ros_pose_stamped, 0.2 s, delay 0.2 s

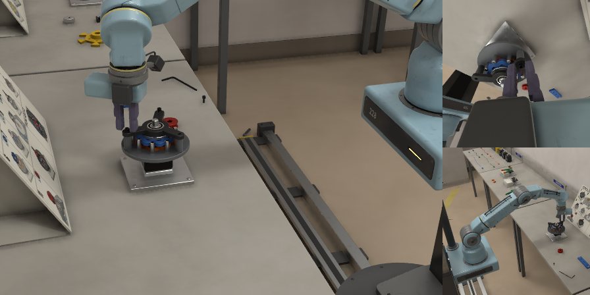R 726 41 118, 0 0 -100, 86 -51 0, 14. Base. Camera 921 1213 743, -26 -83 -49, -96 29 2
pose: {position: {x: 0.7259, y: 0.0405, z: 0.1179}, orientation: {x: 0.869, y: 0.495, z: -0.002, w: 0.000}}
gripper: {position: 0.0142}
base: {forward: 0.0000, left: 0.0000, turn_left: 0.000}

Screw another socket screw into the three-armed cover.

pose: {position: {x: 0.7254, y: 0.0360, z: 0.1182}, orientation: {x: 0.687, y: 0.726, z: -0.001, w: -0.001}}
